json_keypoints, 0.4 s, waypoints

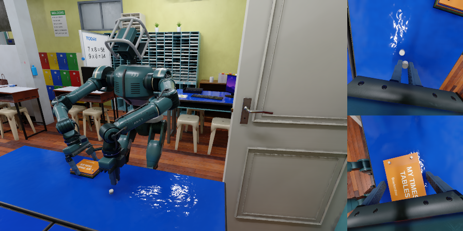R 511 -7 31, -1 39 -92, 100 4 0, 107. L 585 208 59, 0 0 -100, -100 -4 0, 16. Base. Camera 1062 596 540, -90 -28 -33, -30 95 1
{"right": {"points": [512.3, -53.4, 141.8, 447.8, -9.3, 30.9, 574.3, -4.8, 31.3]}, "left": {"points": [585.4, 208.0, 179.1, 567.2, 207.2, 59.2, 603.2, 208.7, 59.1]}, "base": [0.0, 0.0, 0.000]}

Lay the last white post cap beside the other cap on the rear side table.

{"right": {"points": [510.8, -24.8, 151.1, 447.4, -7.5, 32.4, 573.9, -2.9, 33.0]}, "left": {"points": [593.6, 236.8, 161.3, 583.5, 236.5, 41.3, 603.6, 237.3, 41.3]}}
